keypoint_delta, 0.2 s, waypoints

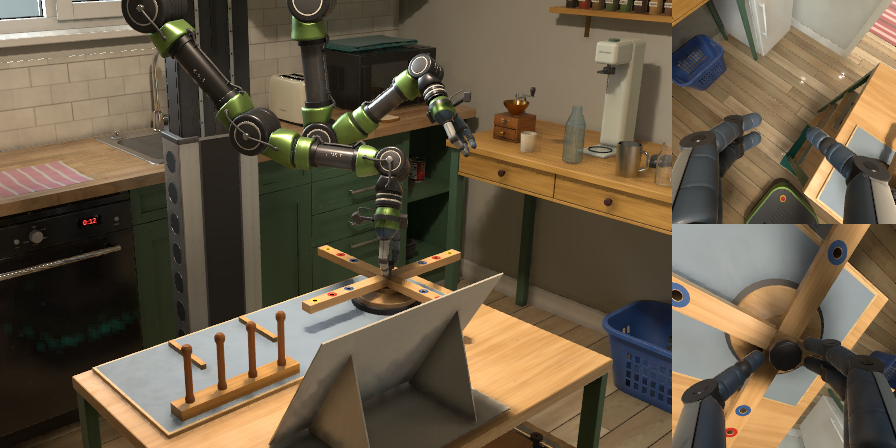R 124 741 1777, 4 99 16, 24 -17 96, 43, tips 0 -31 145, 12 29 146, -12 29 146. L 342 534 2065, 55 82 -17, -30 0 -95, 49, tips 0 34 145, 12 -33 147, -12 -32 146. Base. Camera 847, 0 34 94, 100 0 0

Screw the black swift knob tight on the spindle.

R511500501512499503446501492t500500500i500500500m500500500 L500500500499501496502500504t500500500i500500500m500500500
